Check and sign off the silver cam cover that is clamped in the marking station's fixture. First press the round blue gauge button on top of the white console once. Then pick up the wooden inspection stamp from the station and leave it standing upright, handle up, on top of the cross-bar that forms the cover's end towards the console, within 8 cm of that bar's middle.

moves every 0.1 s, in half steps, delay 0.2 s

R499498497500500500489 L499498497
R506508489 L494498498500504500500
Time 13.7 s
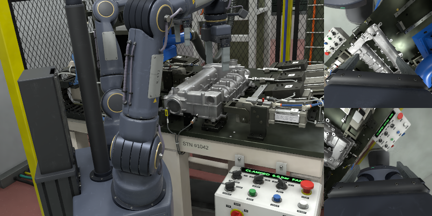C521 R535568506500600500527500404110e487519444 L512562592500600500473500596110e441523565

R516522478500500500476 L491498497501512498497
R526534469 L484498496501520496500
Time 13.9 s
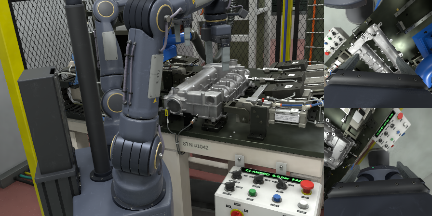C521 R535568505500600499527499404110e487519444 L512562592500600500475500597110e441523565

R529542466500500500463 L479498494501528496496
R532548465 L476500496501534496500
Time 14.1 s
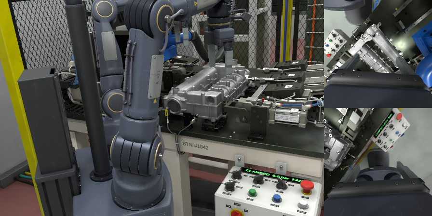C521 R537571503500600499527499404104e487519443 L511562592501600500479500598107e440523565

R532548465501500498478 L474500495503536497500
R532552465 L472500494504536495500
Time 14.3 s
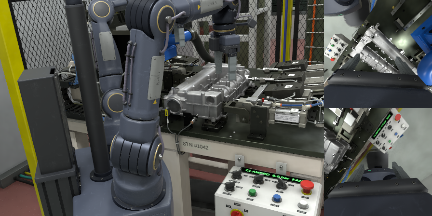C521 R542577498500600499527499404073e489519441 L508562591503600500494500600105e436523563

R529554466500500500488 L475500493502536494495
R529556466 L475500493502536494500
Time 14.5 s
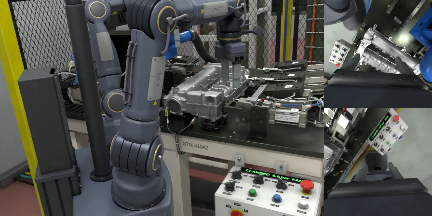C521 R545582496500600500527499404061e489519440 L506563591504600501504499600105e434523563

R529556466500500500489 L473502492504536495500
R529556468 L472502490504536495500
